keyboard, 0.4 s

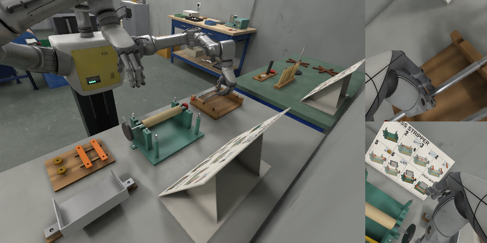R -155 252 551, 0 100 0, 67 0 -74, 104, tips 9 -10 133, 25 112 135, 7 113 135, -11 113 131. L 249 473 885, -23 94 26, -63 -34 70, 8, tips 16 -36 134, 25 -60 136, 6 -60 136, -11 -60 131. Base. Camera 554, 4 62 78, 100 -7 0

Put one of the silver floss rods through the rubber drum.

L> a1 s1 x8 thumb 0 1 0
